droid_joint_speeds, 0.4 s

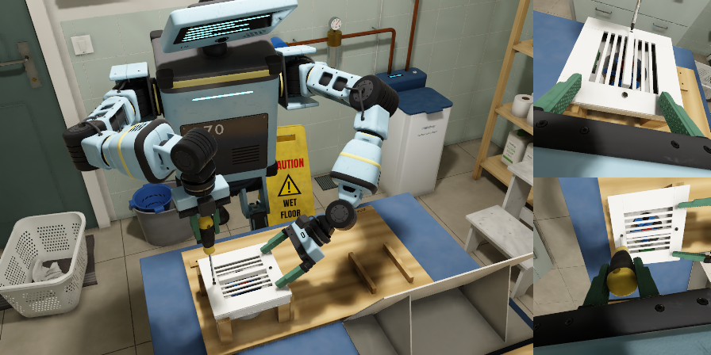R joints 110 20 -82 73 -85 102 -138, 538 -117 294, -1 1 -100, -19 98 1, 32. L joints 117 21 -144 84 -147 -34 58, 526 32 131, 6 -85 -53, -100 -7 0, 110. Torso joints 500. Base. Camera 1322 -148 988, -79 17 -59, 24 97 -3

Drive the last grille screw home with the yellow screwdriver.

[-0.04, 0.02, -0.01, 0.03, -0.02, -0.03, -0.07, 1.00, 0.00, 0.00, 0.00, 0.00, 0.00, 0.00, 0.00, 0.00, 0.000, 0.000, 0.000, 0.000]
